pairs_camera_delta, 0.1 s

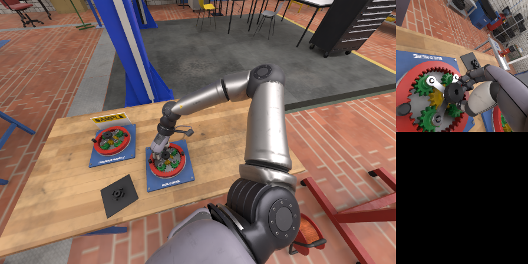R -143 97 565, -1 58 81, -64 62 -45, 12, tips 0 28 101, 20 55 105, 5 51 104, -9 36 47. Base. Head -35 54. Camera 589, 0 -58 -81

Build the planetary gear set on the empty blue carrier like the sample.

position x=+5 y=+2 z=-2 rotation rx=+0.0 ry=+0.2 rz=+0.0 grip=-12 thumb thumb_x=+12 thumb_y=+6 thumb_z=+0 index index_x=-1 index_y=-6 index_z=-2 middle middle_x=+0 middle_y=-3 middle_z=-1 ring ring_x=+0 ring_y=+0 ring_z=+0 | base forward=+0 left=+0 turn_left=+0.0
